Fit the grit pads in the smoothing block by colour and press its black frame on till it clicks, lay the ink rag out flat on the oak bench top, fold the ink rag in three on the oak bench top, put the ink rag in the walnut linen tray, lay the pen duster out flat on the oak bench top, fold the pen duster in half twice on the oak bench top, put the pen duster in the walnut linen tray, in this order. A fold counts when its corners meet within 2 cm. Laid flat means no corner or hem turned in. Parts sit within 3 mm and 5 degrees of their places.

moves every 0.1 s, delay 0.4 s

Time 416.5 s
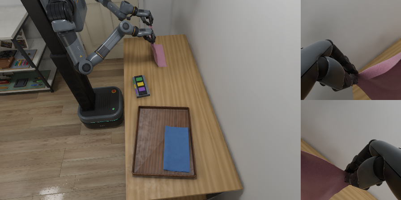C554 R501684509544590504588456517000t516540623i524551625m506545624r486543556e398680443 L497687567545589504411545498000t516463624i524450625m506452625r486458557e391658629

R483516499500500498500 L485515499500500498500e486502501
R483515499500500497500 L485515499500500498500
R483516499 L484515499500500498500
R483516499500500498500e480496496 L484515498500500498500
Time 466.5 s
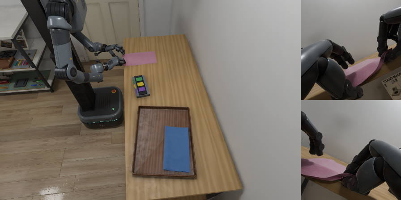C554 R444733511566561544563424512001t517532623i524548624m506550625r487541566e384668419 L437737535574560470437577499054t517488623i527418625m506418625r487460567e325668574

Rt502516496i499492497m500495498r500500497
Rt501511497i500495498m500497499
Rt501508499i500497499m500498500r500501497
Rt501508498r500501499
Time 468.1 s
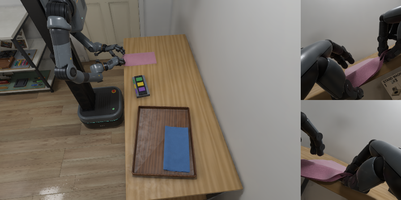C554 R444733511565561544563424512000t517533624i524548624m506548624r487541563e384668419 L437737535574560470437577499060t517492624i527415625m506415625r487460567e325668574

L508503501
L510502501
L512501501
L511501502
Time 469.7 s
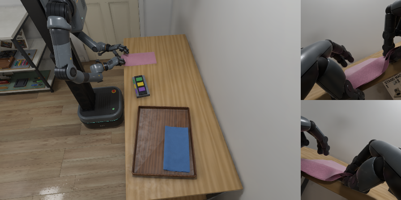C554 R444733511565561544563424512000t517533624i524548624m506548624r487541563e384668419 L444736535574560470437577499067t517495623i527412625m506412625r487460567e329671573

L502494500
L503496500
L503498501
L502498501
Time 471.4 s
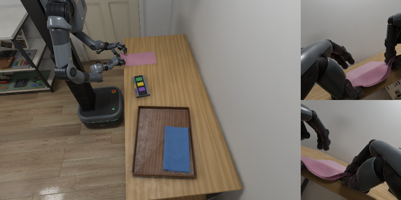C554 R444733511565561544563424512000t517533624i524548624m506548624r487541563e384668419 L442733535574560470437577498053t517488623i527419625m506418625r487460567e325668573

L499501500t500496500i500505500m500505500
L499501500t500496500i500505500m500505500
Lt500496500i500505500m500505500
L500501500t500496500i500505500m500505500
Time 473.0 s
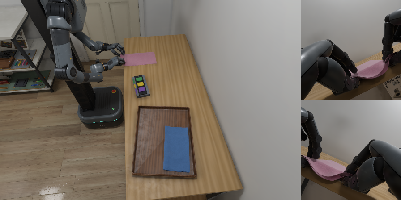C554 R444733511565561544563424512000t517533624i524548624m506548624r487541563e384668419 L440734535574560470437577499009t517468624i524444625m506443625r487460567e325668573

Lt500493499
Lt501490497i500504498m500505497
Lt502478493i499510496m500511494r500500498
Lt504468486i499516493m500516490r500500497
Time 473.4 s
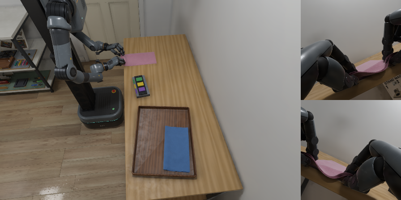C554 R444733511565561544563424512000t517533624i524548624m506548624r487541563e384668419 L440734535574560470437577499000t517465624i524449625m506450626r487460567e325668573

Lt505465484i499517492m500516490
Lr500500497
Lr500500497
Lr500500497
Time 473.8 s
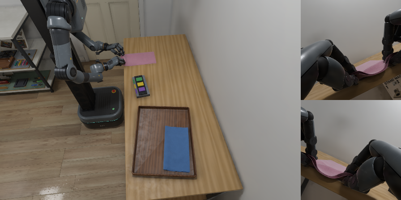C554 R444733511565561544563424512000t517533624i524548624m506548624r487541563e384668419 L440734535574560470437577499000t516465625i524451624m506451626r487460566e325668573

Lr500500497
Lr500500497e500500497
Le499498488
Lr500499498e498497481
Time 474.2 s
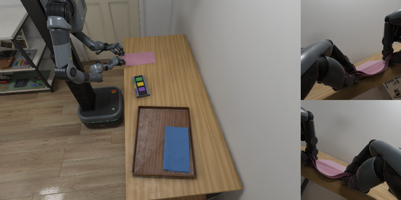C554 R444733511565561544563424512000t517533624i524548624m506548624r487541563e384668419 L440734535574560470437577499000t516463624i524450625m506451625r487460562e325668573

Le499497478
Lr500499499e500497478
Lr500499499e500497482
R501499501 Lr500499499
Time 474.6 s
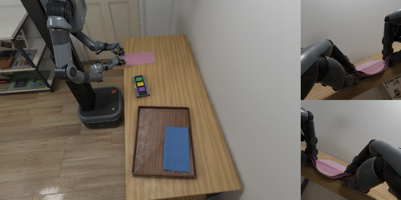C554 R444733511565561544563424512000t517533624i524548624m506548624r487541563e384668419 L440734535574560470437577499000t517463624i524450625m506451625r487460559e325668571

L500499500499500501500r500499499
R501497501500500501500 L500497501499500502500
R502494500500500503500m500497499 L501494501500500503500r500499500
R502491500500500504500 L502491500500500503500
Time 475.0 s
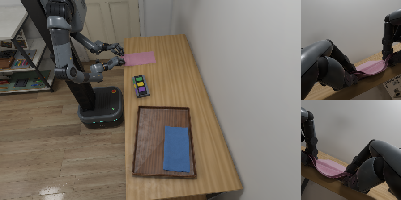C554 R444733511565561544563424512000t517533624i524548624m506548624r487541563e384668419 L440734535574560470437577499000t517463624i524450625m506451625r487459557e325666563

R502489501500500505500t501510497i500495498m500496498r500500499 L503489500499500505500
R503487501499500506500t501511497r500501498 L503487501499500507500
R505485501499500508500t501512497i500494498m500495498 L506484501500500508500m500516490
R509484501499500509500t501514496m500495497r500500497 L510483501500500508500
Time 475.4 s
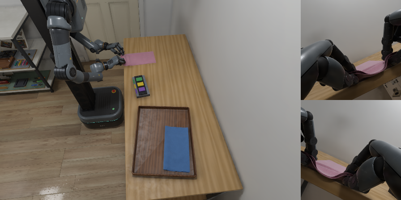C554 R445732511564563544565425512000t517534624i524548624m506548624r487541563e384667418 L440733535572562470435576498000t517463624i524450625m506451625r486457556e324665562

R512484501499500509500t501515496i499493498r500500497 L513484502499500509500
R515484502499500509500t502516495m500494497 L516484502499500509500
R517485503499500509500t502516495i499492497m500493497r500501498 L517485502499500509500
R517486502499500510500r500501498 L517485502499500510500
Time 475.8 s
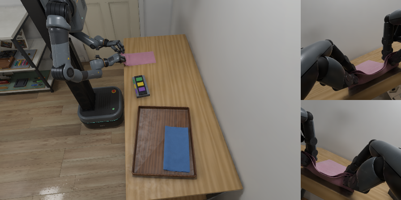C554 R446727511558569543572432513000t517533624i524548624m506548625r487541562e382664414 L441728535566568469428569498000t517463624i524450625m506451625r486457556e321663561

R517486502499501510500t502517495i499492497m500493496 L517486503499500510500
R517486502499501509500r500501499 L517486503499500510500
R517487502500500509500t502518494i499491497 L518487503499500510500
R518488502500500509500t502517494 L518488502499500509500e518515507
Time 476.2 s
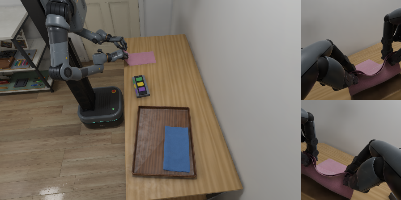C554 R452720512548577542581443514000t517534624i524548624m506547625r487542558e382662412 L447721536557576468419559497000t517463624i524450625m506452625r486457557e321663562

R519490502499500509500 L519489502499500509500e521517512
R520492502498500510500t502517494 L519491503500500510500e525518518
R520493503499500510500 L520493504500500510500e529518521
R520494503499501510500t502521493i499489496m500491495 L521495503499500510500e533517523
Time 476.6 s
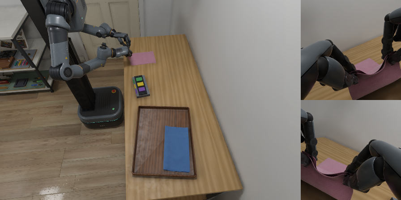C554 R459715513536584541588455515000t517534624i524549624m506547625r486543557e383662412 L454716537544583466411546496000t517463624i524450625m506452625r486457557e326668563

R521496503499501510500t502524491i499487495m500490494 L521496502499500509500e535516524
R521497502499500510500t503527489i499485493m500488493 L521497502499500509500e537514524
R520499502499500509500t503528488m500488492 L520500503499500510500e538511523
R520502502499500509500t503529488i499485493m500487492 L521503503499500510500e539508523
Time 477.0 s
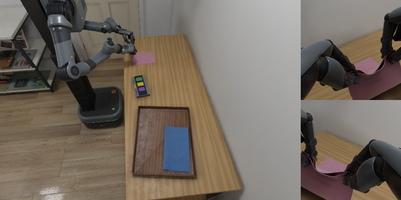C554 R467711514523589540594468516000t517535624i524549624m506547625r486543557e394660412 L462712538532588465406532495000t517463624i524450625m506452625r486457557e337675571

R520505502498500510500t503528488 L521505503500500509500e538505520
R520508502498500510500t504530486i499483492 L520508503500500509500e536503514
R520509503499500510500t504531486m500486491 L519509503499500510500e534502511
R519510502499500510500t503529487i499484492m500487492 L519510502499500510500
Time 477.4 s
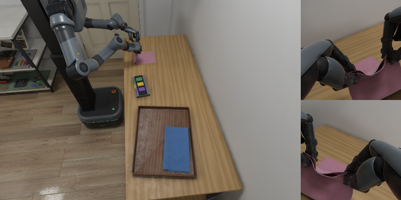C554 R475710515510592538597482516000t517535624i524549624m506547624r486543557e407657413 L470711539519591463402518495000t517463624i524450625m506452625r486457557e353681581

R518510501499500509500t504531486i499482492m500486491 L519510502499500509500
R516511501499500509500 L517510503499500509500
R516512501499500510500 L516511502499500510500
R516513502499500510500 L516513502499500510500
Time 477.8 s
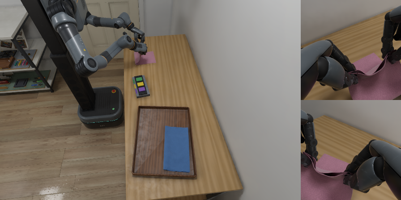C554 R483714516496593536599498516000t517536624i524549625m506547624r486543557e418655416 L478715541506592462400504494000t517463624i524450625m506452625r486457557e369683588

R516513502499500509500 L516514502500500509500e528495501
R516513502499500509500 L516514503500500509500e528493505
R515512501499500509500 L515512503499500509500e528492506
R513511501499500508500 L513511502499500508500e526492505
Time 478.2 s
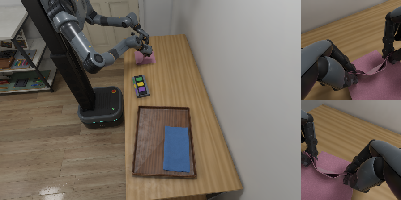C554 R490719517483592535598512516000t517536624i524549624m506547624r486543557e427652420 L485719542492591460401489495000t517463624i524450625m506452625r486457557e381683588

R512511501499501507500 L512510502500500507500
R510509501499501506500t503530486i499483492 L510509502500500506500
R507506501499500505500t502523491i499487494m500490494r500500499 L508507501499499505500
R506504500499500503500t501515495i499491497m500493497 L505505501500499503500
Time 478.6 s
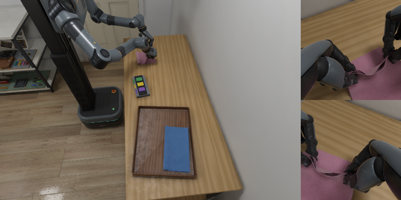C554 R496725518470589534595526516000t517536624i524549624m506547624r486543557e435650427 L492725543479589459403475495000t517462624i524450625m506452625r486457557e393680590

R503503500500500502500 L503502500500500502500
R502501500500500501500m500493496 L501501500
R501500500t501516495 L501500500
hold
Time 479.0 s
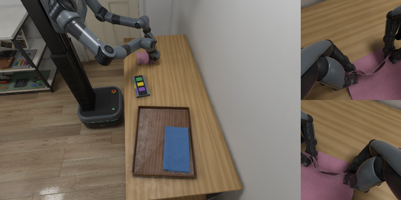C554 R500728518462586533592535515000t517536624i524549625m506547624r486543557e440650433 L496729544471586458406466495000t517462624i524450625m506452625r486457557e402677589

L500500500
R500500500
hold
hold
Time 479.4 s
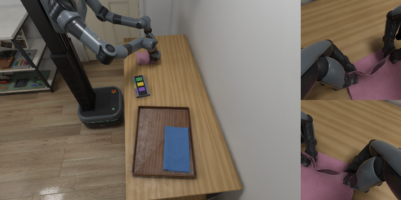C554 R501729519460586532592537515000t517535624i524550625m506547625r486543556e441650434 L497730544469585458407464495000t517462624i524450625m506452625r486457557e403677589

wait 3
R500500500500500501500
R501501500 L501500501500500501500
R502501500500500502500 L502501501500500503500
R503501500499500504500 L503501501499500505500
R505501500499500506500 L504502502499500506500
R506502500499500507500 L505501502500500506500
R506502500499500507500 L504502502500500507500e515491501
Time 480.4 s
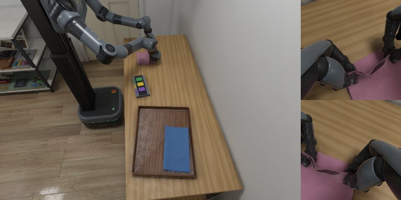C554 R502730518459585532591538515000t517535624i524550625m506547625r486543556e441650434 L497730544469585458407463495000t517462624i524450625m506452625r486457557e404677589

R505502500499500507500 L504502503499500507500
R505501500500500506500 L504501503499500506500e514490503
R503501500500500505500 L503500502500500505500
R502500500 L502500502
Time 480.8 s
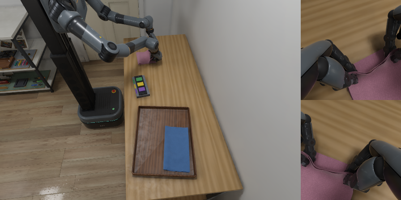C554 R503730519452582532588545514000t517535624i524550625m506547625r486543556e444649438 L498730544462582457410456495000t517462624i524449625m506452625r486457557e409674588

R501500500499500501500 L501500500500500501500
L500500500
hold
hold
